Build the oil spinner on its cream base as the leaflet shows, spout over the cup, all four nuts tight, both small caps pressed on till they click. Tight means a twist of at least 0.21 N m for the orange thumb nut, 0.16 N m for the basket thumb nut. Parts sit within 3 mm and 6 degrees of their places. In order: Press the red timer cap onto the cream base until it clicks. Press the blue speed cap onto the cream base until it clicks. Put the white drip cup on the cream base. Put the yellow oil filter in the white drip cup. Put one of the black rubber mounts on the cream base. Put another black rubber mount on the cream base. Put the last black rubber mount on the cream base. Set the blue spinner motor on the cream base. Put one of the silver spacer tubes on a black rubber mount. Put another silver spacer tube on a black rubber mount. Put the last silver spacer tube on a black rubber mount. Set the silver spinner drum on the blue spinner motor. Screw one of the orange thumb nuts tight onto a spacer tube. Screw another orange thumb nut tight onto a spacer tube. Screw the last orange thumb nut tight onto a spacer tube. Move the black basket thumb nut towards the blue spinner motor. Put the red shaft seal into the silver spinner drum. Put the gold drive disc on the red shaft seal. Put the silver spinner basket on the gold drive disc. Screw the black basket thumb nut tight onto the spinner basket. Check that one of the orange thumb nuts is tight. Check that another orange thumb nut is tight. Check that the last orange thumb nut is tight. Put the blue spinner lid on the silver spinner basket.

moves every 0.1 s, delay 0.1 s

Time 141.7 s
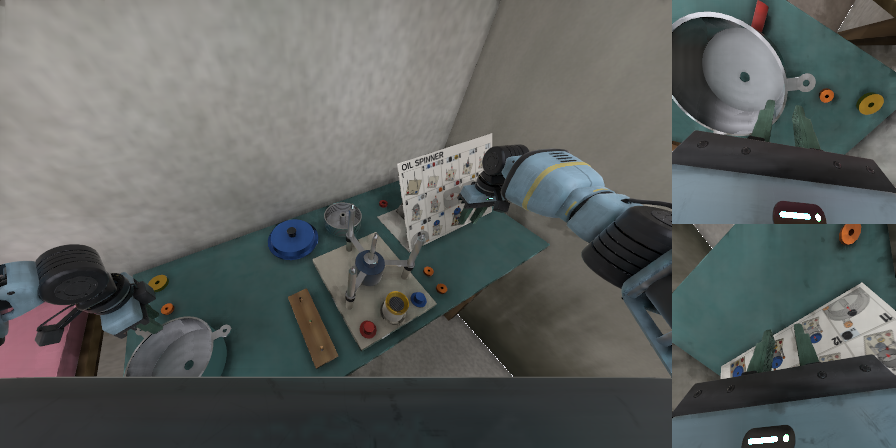C547 R603630366501600500401501489029e604562290 L398633293500600500437500577026e354548237

L500513500
L501519501
L501522501
L500521501
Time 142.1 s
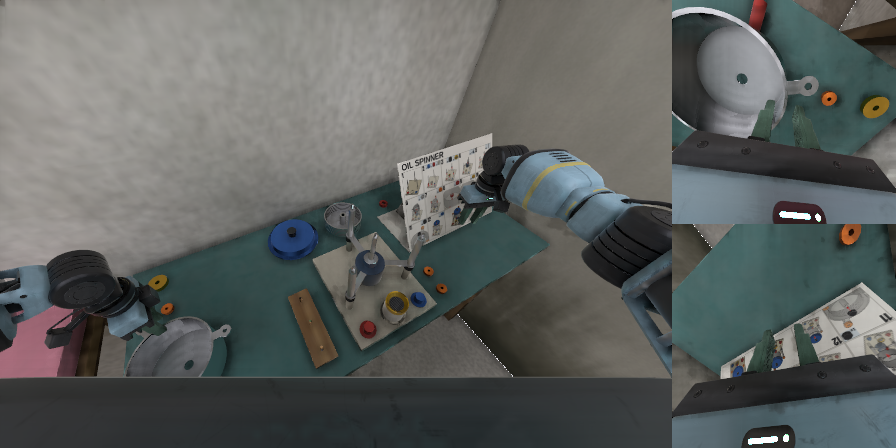C547 R603630366501600500401501489029e604562290 L398638293500600500437500577026e355549240

L499518500
L499513500
L499508500
L500504500
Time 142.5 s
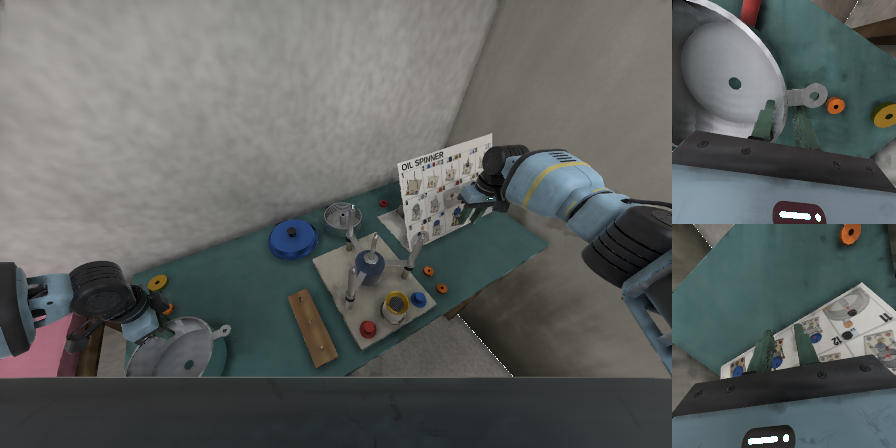C547 R603630366501600500401501489029e604562290 L398646294500600500437500577026e356550243

hold
hold
L500500500501500500474
hold
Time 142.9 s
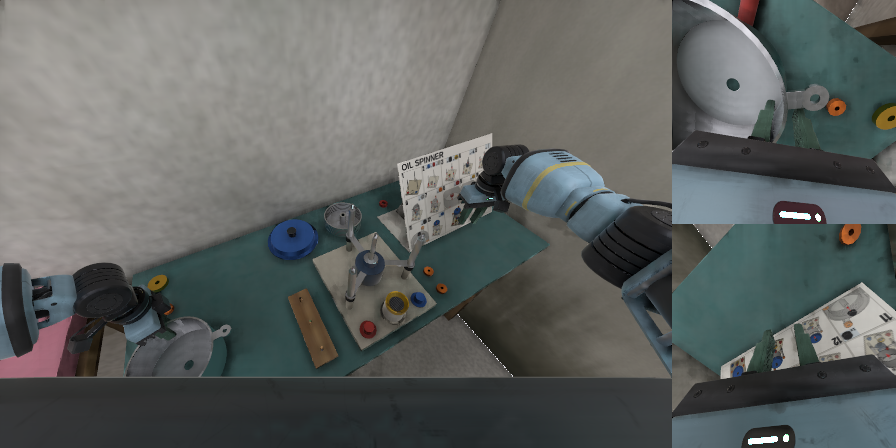C547 R603630366501600500401501489029e604562290 L398647294500600500437500577026e356550244

hold
hold
hold
hold
hold
